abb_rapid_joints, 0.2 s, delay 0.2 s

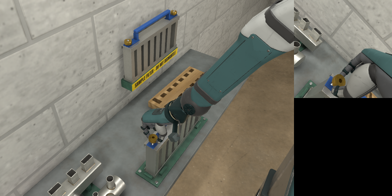R joints 90 26 127 -10 0, 71 -487 213, 0 1 -100, 0 -100 -1, 12, tips 15 28 124, 15 66 125, 6 45 63. Torso joints 803. Base. Camera 500 -213 844, -61 -42 -67, -58 82 0
MoveAbsJ [90.5,26.4,127.4,-10.5,-0.4], vmax, fine, tool0;
g_MoveTo 11.9;
Set_thumb [15.4,28.2,124.3];
Set_index [15.5,65.6,125.2];
Set_middle [6.1,44.6,62.5];
Set_torso [802.9];
Set_base [0.0,0.0,0.0];

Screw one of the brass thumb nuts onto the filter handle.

MoveAbsJ [90.5,28.1,127.2,-12.0,-0.4], vmax, fine, tool0;
g_MoveTo 0.0;
Set_thumb [16.4,40.8,121.1];
Set_index [17.3,52.7,121.4];
Set_middle [6.1,44.1,63.2];
Set_base [0.1,0.0,0.0];
